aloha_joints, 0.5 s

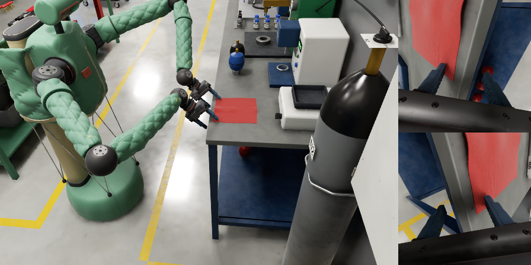R joints 76 49 -86 119 35 -75 -14, 808 -172 848, 71 0 -71, 71 0 71, 72. L joints 110 24 -125 114 45 -63 19, 807 10 848, 71 0 -70, -70 0 -71, 69. Torso joints 557. Camera 953 -1377 1813, -13 75 -65, 99 13 -5
[1.914, 0.413, -2.187, 1.983, 0.780, -1.106, 0.335, 0.63, 1.327, 0.854, -1.495, 2.074, 0.610, -1.304, -0.240, 0.65, 0.557]

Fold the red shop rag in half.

[1.909, 0.412, -2.187, 1.981, 0.778, -1.109, 0.339, 0.63, 1.325, 0.853, -1.495, 2.071, 0.613, -1.303, -0.243, 0.65, 0.557]
